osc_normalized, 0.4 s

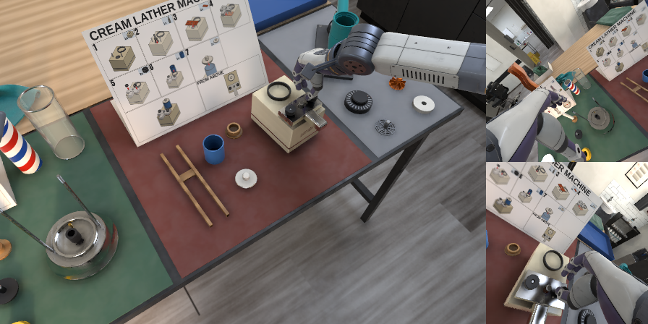R 669 -384 143, 1 1 -100, 100 -8 1, 23, tips 21 30 124, 24 67 125, 6 68 125, -10 40 66, -21 39 60. L 562 236 409, 0 0 -100, -100 0 0, 96, tips 15 12 123, 21 -106 124, 4 -106 125, -13 -107 122, -28 -104 102. Camera 227 82 794, 45 -29 -84, -54 -84 0

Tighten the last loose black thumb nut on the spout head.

[0.001, 0.002, 0.000, 0.000, 0.000, 0.001, 0.43, -0.025, -0.015, -0.001, 0.000, 0.000, 0.000, 0.000, 0.000, 0.000, 0.000, 0.000, 0.000, 0.000, 0.000, 0.000, 0.000, -0.001, 0.000, 0.000, 0.000, 0.001, -1.00, 0.000, 0.000, 0.000, 0.000, 0.000, 0.000, 0.000, 0.000, 0.000, 0.000, 0.000, 0.000, 0.000, 0.000, 0.000]
